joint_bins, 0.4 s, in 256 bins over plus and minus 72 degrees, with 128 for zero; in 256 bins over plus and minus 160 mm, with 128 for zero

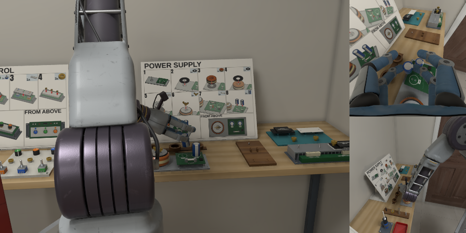R joints -40 42 117 86 -58 65, 847 186 92, 73 -49 -48, -56 -83 1, 40, tips 18 -28 147, 18 28 146, -18 17 146, -18 -17 146. Torso joints 380. Base. Camera -15 -300 476, 81 49 -32, 51 -86 -2

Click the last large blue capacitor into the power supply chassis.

128 132 113 165 120 117 80 128 128 128 128 128 128 128 128 128 128 128 128 128 128 128 128
